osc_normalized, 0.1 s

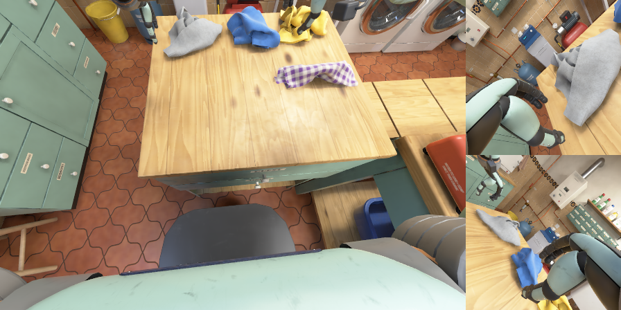R 582 -186 1012, 31 15 -94, 85 40 35, 49, tips 13 8 105, 18 70 106, 4 71 105. L 718 168 908, 3 -1 -100, -99 -11 -3, 50, tips 12 -8 105, 18 -71 105, 4 -71 105. Base. Head -6 54. Camera 197 -8 1220, 34 -6 -94, -10 -100 3

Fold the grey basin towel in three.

[0.003, -0.001, -0.002, 0.000, 0.000, 0.000, -0.23, 0.000, 0.000, 0.000, 0.000, 0.000, 0.000, 0.000, 0.000, 0.000, 0.023, -0.007, -0.029, -0.009, 0.041, 0.083, -0.24, 0.000, 0.000, 0.000, 0.000, 0.000, 0.000, 0.000, 0.000, 0.000, 0.000, 0.000, 0.000, 0.000, 0.000]
